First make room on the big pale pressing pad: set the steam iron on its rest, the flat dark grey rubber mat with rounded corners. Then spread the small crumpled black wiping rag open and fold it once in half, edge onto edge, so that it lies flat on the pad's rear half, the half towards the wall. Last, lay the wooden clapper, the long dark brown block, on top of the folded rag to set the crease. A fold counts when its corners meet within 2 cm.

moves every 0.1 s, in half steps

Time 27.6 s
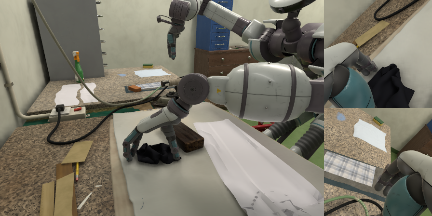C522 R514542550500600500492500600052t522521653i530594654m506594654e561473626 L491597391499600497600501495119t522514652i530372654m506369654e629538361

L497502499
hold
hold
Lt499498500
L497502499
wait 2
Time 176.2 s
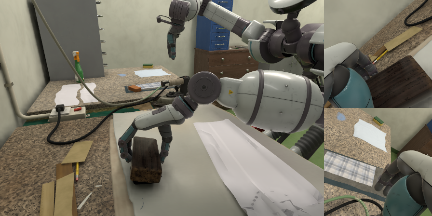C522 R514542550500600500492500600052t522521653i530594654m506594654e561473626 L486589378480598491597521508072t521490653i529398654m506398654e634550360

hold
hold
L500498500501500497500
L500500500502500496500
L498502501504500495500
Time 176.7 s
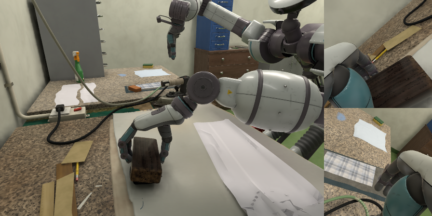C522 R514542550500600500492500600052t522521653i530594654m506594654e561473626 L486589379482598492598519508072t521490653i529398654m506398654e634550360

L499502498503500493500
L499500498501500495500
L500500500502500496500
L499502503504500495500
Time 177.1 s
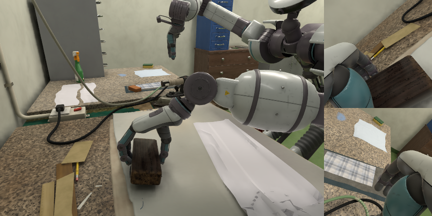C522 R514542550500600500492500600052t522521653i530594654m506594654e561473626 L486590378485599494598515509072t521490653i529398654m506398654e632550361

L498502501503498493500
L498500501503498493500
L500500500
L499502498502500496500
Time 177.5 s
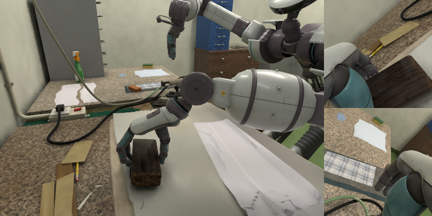C522 R514542550500600500492500600052t522521653i530594654m506594654e561473626 L485592379489599496599511510072t521490653i529398654m506398654e630550362

L499502498501500495500
L497500499503500493500
L498500501503500493500
L498502501501500495500
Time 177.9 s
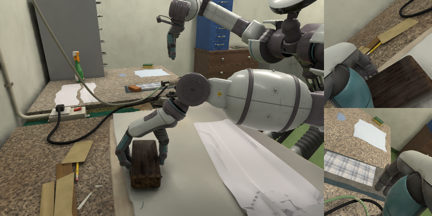C522 R514542550500600500492500600052t522521653i530594654m506594654e561473626 L485593378494600498599506510072t521490653i529398654m506398654e628550363

L498502501501500495500
L500500500501500495500
L499500498501500495500
L499502498501500495500
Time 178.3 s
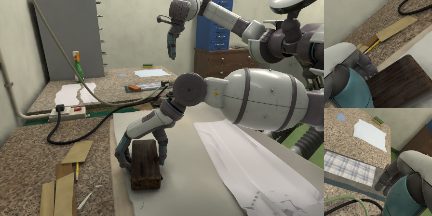C522 R514542550500600500492500600052t522521653i530594654m506594654e561473626 L485593378498600499599502510072t520490653i529398654m506398654e626549364

L497504499503500493500
hold
hold
hold
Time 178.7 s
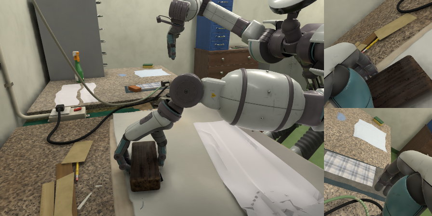C522 R514542550500600500492500600052t522521653i530594654m506594654e561473626 L485594378500600501600500510072t520490653i529399654m506398654e624549365

hold
L500498500t502473498i500516499
L500500500
hold
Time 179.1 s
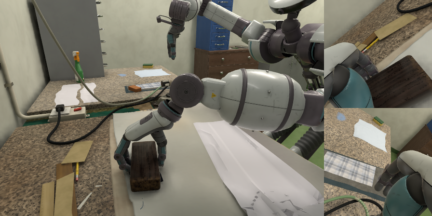C522 R514542550500600500492500600052t522521653i530594654m506594654e561473626 L485594378500600500600500510072t521491653i530399655m506398654e624549365

hold
L500502500t501486499i500508499m500505499
Lt499500500i500501500m500501500
Lt500501500i500499500m500499500
hold
Lt500499500i500499500m500499500
Lt500501500i500499500m500498500
Lt500504500i500494500m500495500
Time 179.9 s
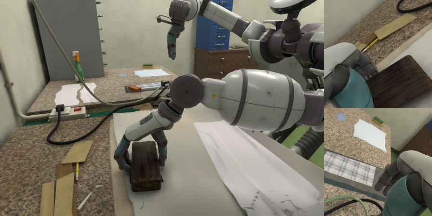C522 R514542550500600500492500600052t522521653i530594654m506594654e561473626 L485595378500600500599500510076t521493653i530397655m506397654e624550365

Lt500507500i500490500m500491500
Lt501509500i500488500m500488500
Lt501506500
Lt500501500
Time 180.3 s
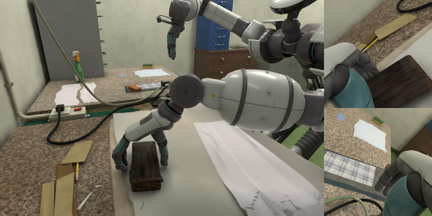C522 R514542550500600500492500600052t522521653i530594654m506594654e561473626 L485595378500600500599500510098t521502653i530384655m506384654e624550365

Lt500499500
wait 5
L500502500
hold
hold
hold
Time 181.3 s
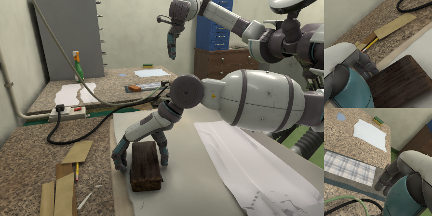C522 R514542550500600500492500600052t522521653i530594654m506594654e561473626 L485595378500600500599500510098t521502653i530383655m506383654e624550365

L500478500e498482497
L500456500
L503434501
L507426500
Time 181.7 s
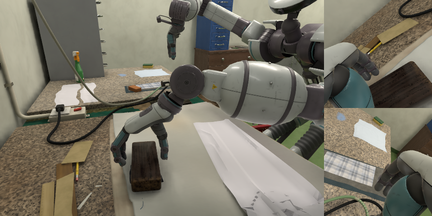C522 R514542550500600500492500600052t522521653i530594654m506594654e561474626 L485589378500600500599500510098t521502653i530383655m506383654e624546364

L520422490
L537426480
L556434469
L569442463e560472468
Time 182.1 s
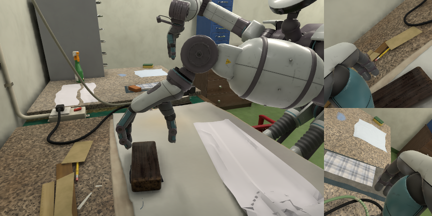C522 R514542550500600500492500600052t522521653i530594654m506594654e561474626 L492572375500600500599500510098t521502653i530383655m506383654e629541361

L577446461
L577448461
L572452461
L567456464
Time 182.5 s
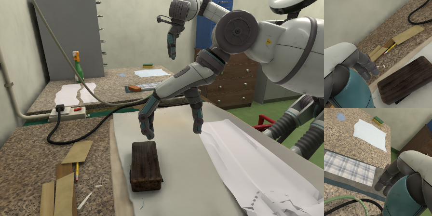C522 R514542550500600500492500600052t522521653i530594654m506594654e561474626 L507561366499600500599501510098t521502653i530383655m506383654e643536354

L553464472
L537474480
L517488490
L505498497
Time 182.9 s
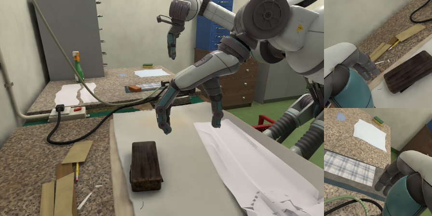C522 R514542550500600500492500600052t522521653i530594654m506594654e561474626 L516555362500600500599500510098t521502653i530383655m506383654e650534352

hold
L500500500
hold
hold
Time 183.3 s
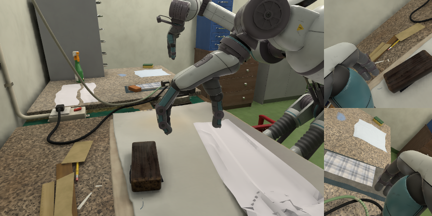C522 R514542550500600500492500600052t522521653i530594654m506594654e561474626 L516555362500600501599500510098t521502653i530383655m506383654e650534352

hold
hold
hold
hold
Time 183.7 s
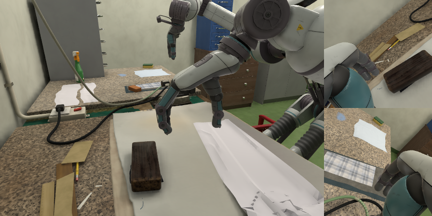C522 R514542550500600500492500600052t522521653i530594654m506594654e561474626 L516555362500600501599500510098t521502653i530383655m506383654e650534352

hold
hold
hold
hold
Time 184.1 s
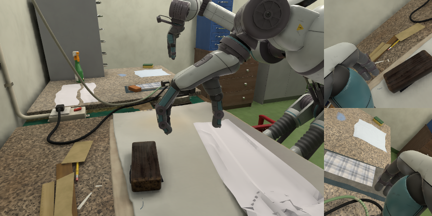C522 R514542550500600500492500600052t522521653i530594654m506594654e561474626 L516555362500600501599500510098t521502653i530383655m506383654e650534352

done
